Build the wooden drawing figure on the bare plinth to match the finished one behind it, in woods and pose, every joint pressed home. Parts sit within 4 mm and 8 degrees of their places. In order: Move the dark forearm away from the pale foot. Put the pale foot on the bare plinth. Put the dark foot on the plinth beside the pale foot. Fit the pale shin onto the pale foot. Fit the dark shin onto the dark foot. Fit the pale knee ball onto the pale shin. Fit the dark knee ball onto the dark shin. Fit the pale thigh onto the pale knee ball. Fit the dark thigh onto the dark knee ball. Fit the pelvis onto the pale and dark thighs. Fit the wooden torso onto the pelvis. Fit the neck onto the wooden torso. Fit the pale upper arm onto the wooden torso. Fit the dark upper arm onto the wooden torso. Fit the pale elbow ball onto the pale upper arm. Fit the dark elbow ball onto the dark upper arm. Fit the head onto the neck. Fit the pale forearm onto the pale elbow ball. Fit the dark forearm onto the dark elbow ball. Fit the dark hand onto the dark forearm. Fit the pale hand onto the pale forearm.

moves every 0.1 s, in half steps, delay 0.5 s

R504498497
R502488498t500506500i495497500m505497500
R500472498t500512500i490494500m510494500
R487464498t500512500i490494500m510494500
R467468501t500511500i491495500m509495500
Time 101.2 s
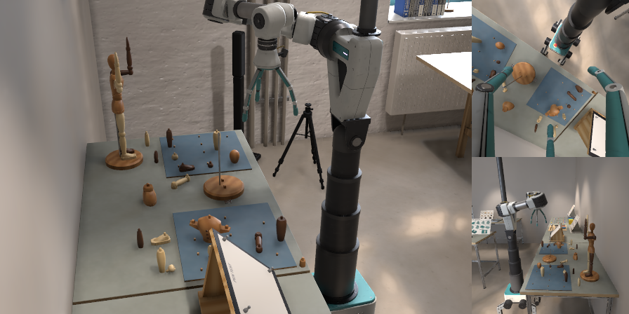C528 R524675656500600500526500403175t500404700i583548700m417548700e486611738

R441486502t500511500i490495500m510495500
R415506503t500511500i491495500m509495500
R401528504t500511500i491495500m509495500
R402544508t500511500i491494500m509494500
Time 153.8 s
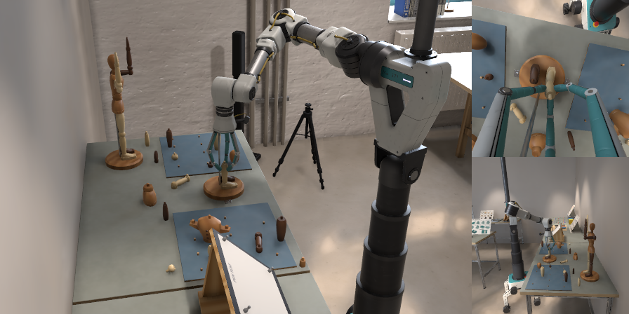C528 R490738676499600497485497401022t500482699i514508699m484509699e547629742

Rt500494500i506503500m495503500
Ri506503500
hold
Rt500498500i502501500
Rt500499501i501501500
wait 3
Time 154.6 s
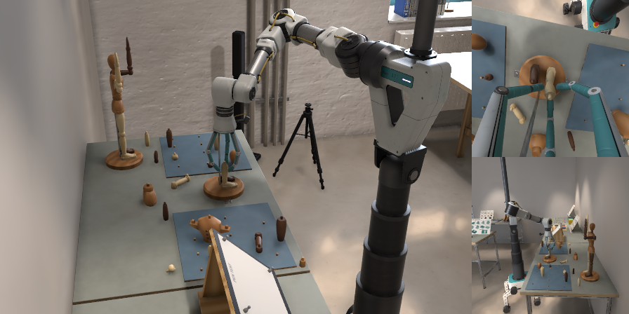C528 R490738676499600497485497401035t500476699i520512699m479512699e546629742

R504488499
R502468500
R494452501
R479446508
R457450517502500498500
R430460527
R409472535504500499500
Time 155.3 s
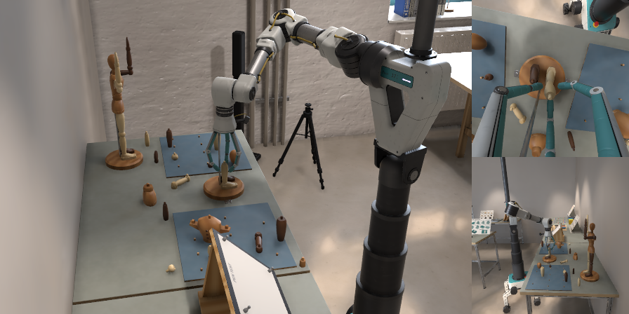C528 R490738676499600497485497401037t500475700i522513699m479512699e547629742

R398486539504500499500
R396496540
R401504536502500500500
R417512531
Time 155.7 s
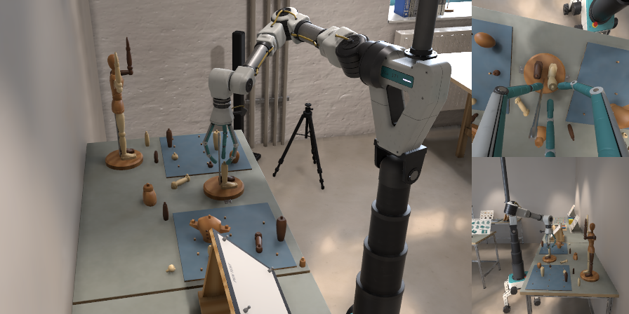C528 R485729678499600497485497401037t500475700i522513699m479512699e547628742

R440518525502500502500
R462516516
R483510508
hold
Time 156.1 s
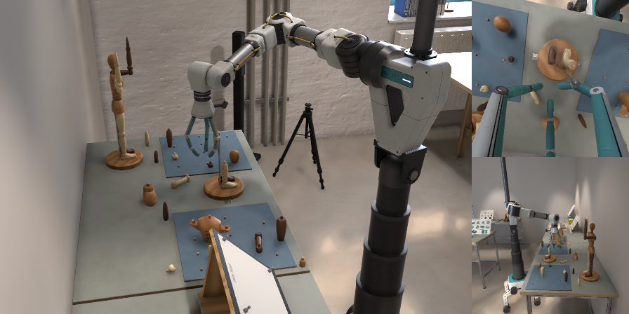C528 R470727684501600499485499401037t500475700i522513699m479512699e541631738

hold
hold
hold
hold
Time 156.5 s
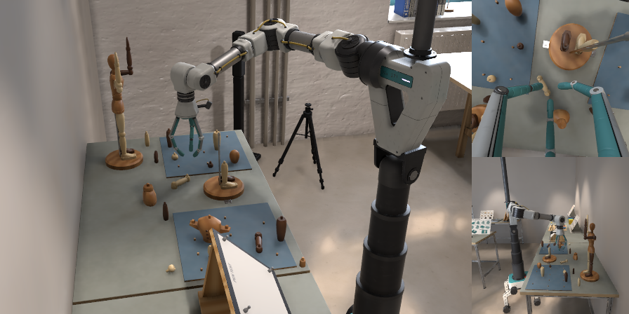C528 R457730689501600499485499401037t500475700i522513699m479512699e535635734

R502496502
hold
R502496502
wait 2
B499498500
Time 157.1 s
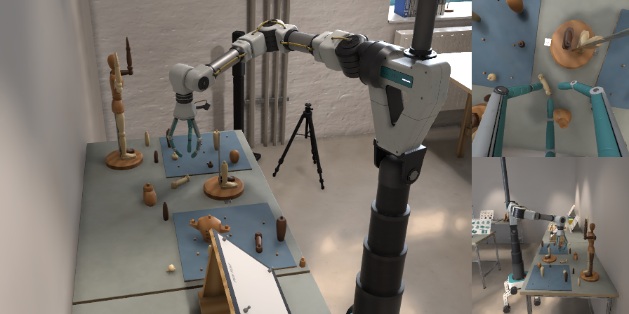C528 R456731689500600500485500401037t500475700i522513699m479512699e535635734

B497492500
B494483500
R501500506 B491473500
B487465500
B484457500
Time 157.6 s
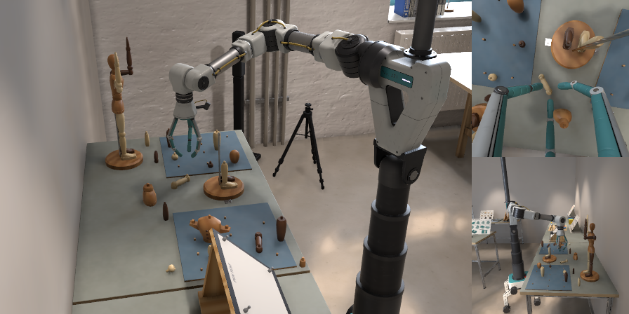C528 R456731690500600500485500401037t500475700i522513699m479512699e535635734

B482452500
B481448500
B480446499
B479445499
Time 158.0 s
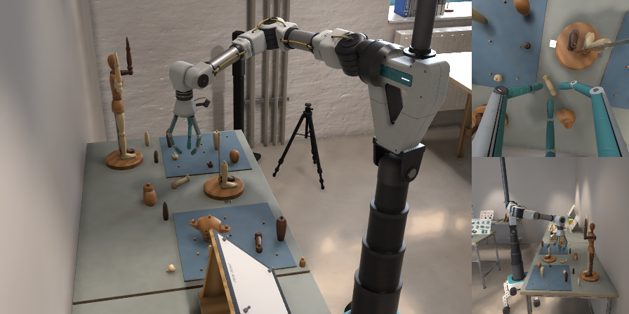C528 R456730696500600500485500401037t500475700i522513699m479512699e533635741

B480445500
B481447500
B482451500
B483457500
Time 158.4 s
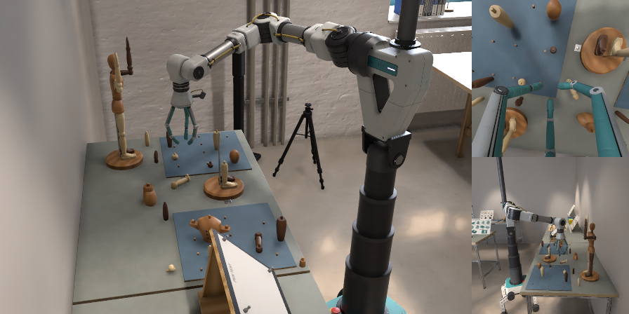C528 R451731719500600500485500401037t500475700i522513699m479512699e529636762

B486463500
B490471500
B493480500
B496490500
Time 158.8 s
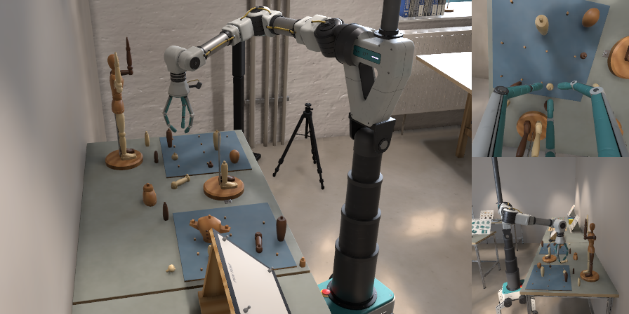C528 R445731747500600499485500401037t500475700i522513699m479512699e523635793

hold
hold
hold
hold
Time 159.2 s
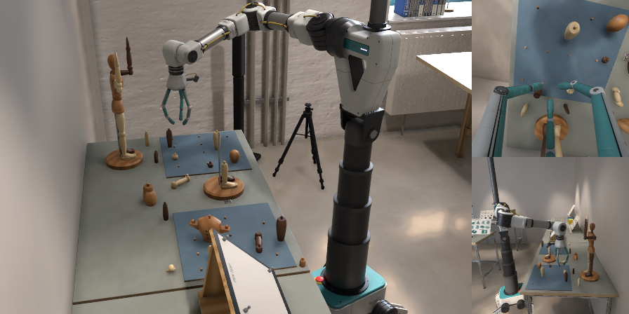C528 R442731763500600499485499401037t500475700i522513699m479512699e521635807

hold
hold
hold
hold
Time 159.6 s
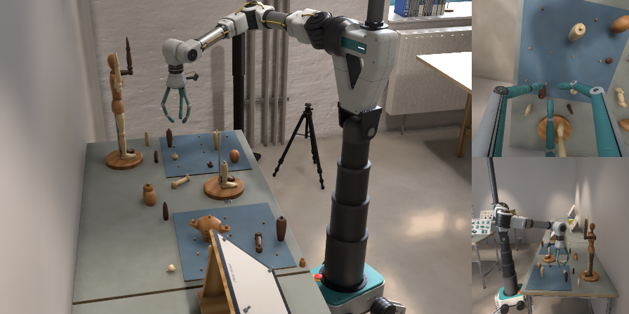C528 R442730763500600500485500401037t500475700i522513699m479512699e521635808

hold
hold
R502486500t500501500i499500500
R500476500
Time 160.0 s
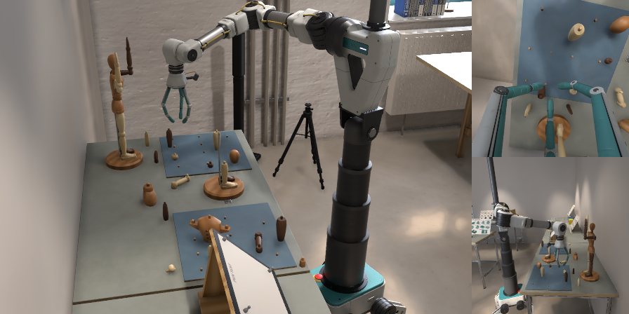C528 R442731764500600500485500401037t500475700i522513699m479512699e521635808

R490480502
R478496504
R463520508
R453536510
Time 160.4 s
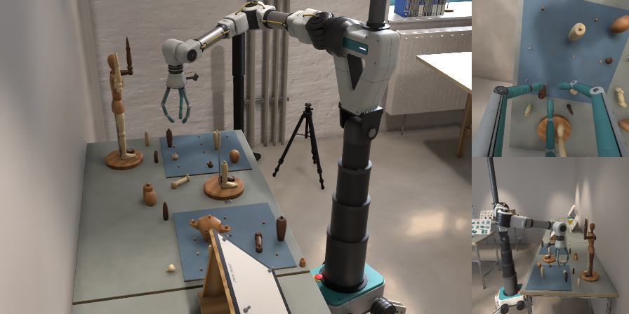C528 R442731764500600500485500401037t500475700i522513699m479512699e521635808

R455542509
R465540507
R480526504
hold
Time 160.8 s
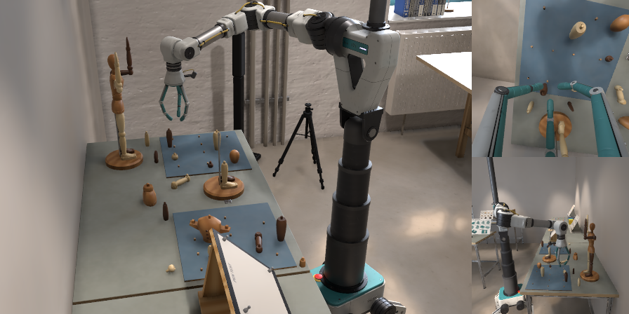C528 R439729765500600500485500401036t500476700i521513699m479512699e520636807

hold
hold
R502514500500500502500t500501500
R502532500503500504500i499499500m501500500
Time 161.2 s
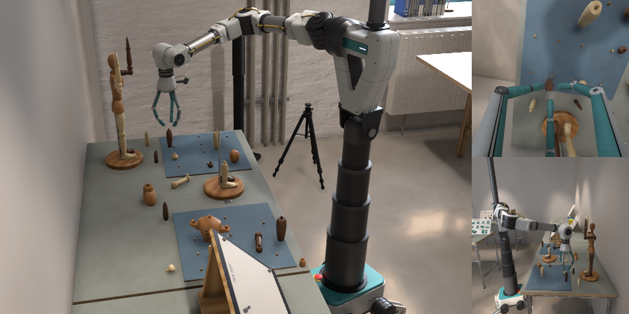C528 R432736766501600499485500401036t500476700i521513699m479512699e515640802

R502544500
R502542500
R502534500
R504526499
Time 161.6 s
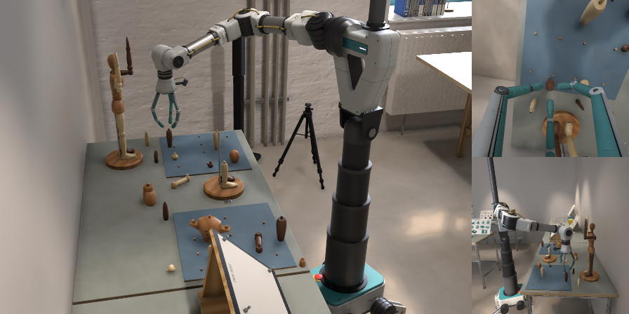C528 R431738766500600500485500401036t500476700i521513699m479512699e514641801

R504516499
R504506499
hold
hold
